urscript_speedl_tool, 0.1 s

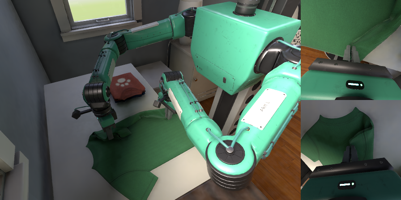R -169 590 432, 9 98 -16, -49 19 85, 4. L 86 608 559, 0 100 1, -62 -1 79, 6. Base. Camera 628, 0 67 74, 100 0 0

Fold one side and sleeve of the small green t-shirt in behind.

speedl(in_tool([0.000, 0.000, 0.000, 0.00, 0.00, 0.00]), a=5) # right
rq_move(243) # right
speedl(in_tool([0.000, 0.000, 0.000, 0.00, 0.00, 0.00]), a=5) # left
rq_move(253) # left
set_base([0.000, 0.000, 0.00])
